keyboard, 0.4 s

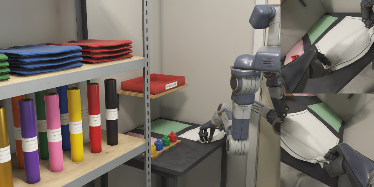R 509 715 2051, 0 100 0, -80 0 60, 0, tips 16 43 121, 24 58 126, 2 56 124, -10 43 56, -22 42 51. L 378 714 1886, 0 100 0, 68 0 -73, 15, tips 15 -41 126, 24 -64 126, 7 -78 126, -10 -40 66, -21 -39 60. Base. Camera 1490, 0 22 97, 100 2 0

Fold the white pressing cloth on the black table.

L> x15 thumb 4 -30 -16 index -2 18 -6 middle -1 17 -5 ring 0 0 -3 little 1 0 -2
